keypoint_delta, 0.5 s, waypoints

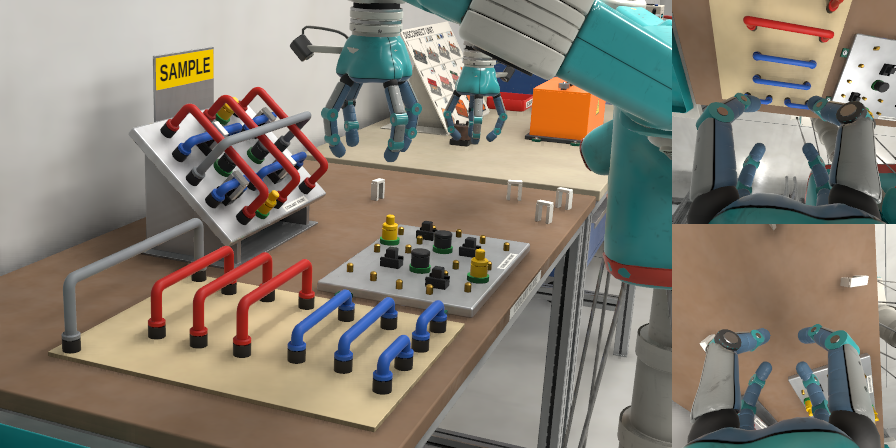R 265 332 1793, 0 100 0, -4 0 -100, 45, tips 0 -29 123, 29 0 123, 0 30 123, -30 0 123. L 48 224 1128, 0 100 1, -49 0 87, 70, tips 0 42 123, 41 0 123, 0 -42 123, -41 0 123. Base. Camera 477, 1 27 96, 100 -3 0

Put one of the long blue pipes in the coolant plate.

R498500500499500496500500505t500501500i499500500m500500500r501500500 L499501500502500496497500504t500499500i501500500m500499500r499500500 B505505420
